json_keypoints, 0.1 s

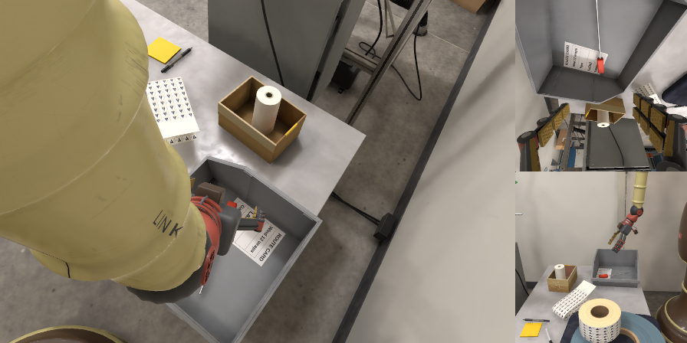R 594 -98 671, 55 16 -82, -28 96 0, 116. Camera 407 -223 1200, 45 18 -87, 55 -83 11
{"arm": {"points": [528.4, -117.3, 769.6, 613.6, -163.1, 671.3, 575.2, -32.7, 671.3]}}

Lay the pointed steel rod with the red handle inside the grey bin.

{"arm": {"points": [524.4, -118.2, 777.1, 611.7, -171.5, 678.5, 568.6, -25.7, 678.8]}}
